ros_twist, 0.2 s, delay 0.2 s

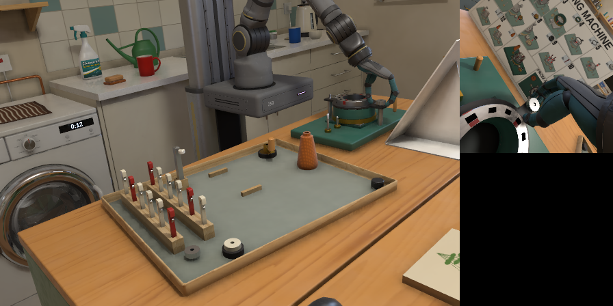R 531 8 954, -2 -1 -100, 97 25 -2, 34, tips 12 16 105, 18 63 105, 3 63 106. Base. Camera 1100 -999 1264, -72 59 -36, 66 74 -9

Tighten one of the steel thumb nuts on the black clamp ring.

twist: {linear: {x: 0.000, y: 0.000, z: 0.000}, angular: {x: 0.01, y: 0.01, z: 1.92}}
gripper: {position: 0.034}
thumb: {thumb_x: 0.006, thumb_y: 0.005, thumb_z: -0.001}
index: {index_x: 0.000, index_y: 0.000, index_z: 0.000}
middle: {middle_x: 0.000, middle_y: 0.000, middle_z: 0.000}
cmd_vel: {linear: {x: 0.000, y: 0.000}, angular: {z: 0.00}}
